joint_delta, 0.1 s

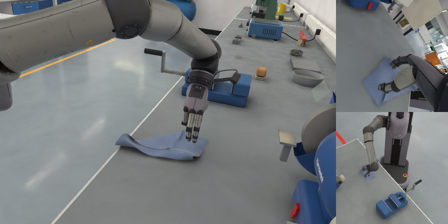R joints 116 17 34 66 125 99 -19, 522 -209 844, 0 1 -100, -70 -71 -1, 56, tips 12 5 105, 19 74 105, 5 74 105, -8 34 55. Torso joints 657. Camera 161 -702 1197, 44 78 -45, 89 -45 8

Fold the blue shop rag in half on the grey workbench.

R473506492481487481486501t500500500i500500500m500501500r500500500
